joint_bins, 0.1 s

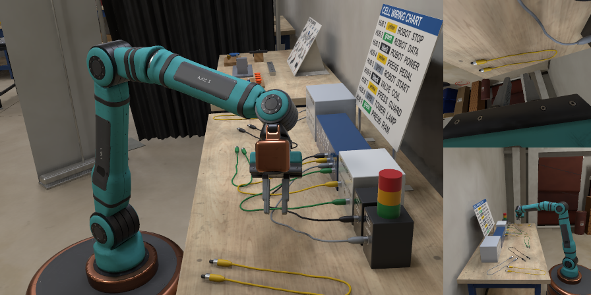R joints 30 9 94 -41 63 79, 645 -485 118, -4 -66 -75, 100 -6 0, 26. Base. Camera 674 -1350 608, -14 92 -37, 99 12 -8

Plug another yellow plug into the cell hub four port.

129 131 125 128 136 139 61 128 128 128
